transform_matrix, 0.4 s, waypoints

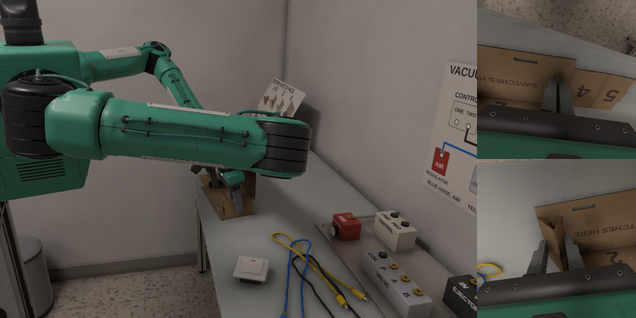R 515 -68 30, 18 -5 -98, 9 99 -3, 28. L 520 117 16, 21 -2 -98, 12 99 0, 3. Base. Camera 117 -922 541, 40 84 -36, 91 -42 1
right matrix: -0.979 0.094 0.179 0.515 0.086 0.995 -0.051 -0.068 -0.183 -0.035 -0.982 0.030; gripper: 0.028
left matrix: -0.970 0.117 0.213 0.520 0.115 0.993 -0.022 0.117 -0.214 0.003 -0.977 0.016; gripper: 0.003
base: 0.000 0.000 0.000

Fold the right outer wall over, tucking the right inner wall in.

right matrix: -0.979 0.093 0.180 0.517 0.092 0.996 -0.015 -0.071 -0.181 0.002 -0.984 0.030; gripper: 0.013
left matrix: -0.971 0.118 0.209 0.520 0.115 0.993 -0.023 0.117 -0.210 0.002 -0.978 0.007; gripper: 0.005
base: 0.000 0.000 0.001
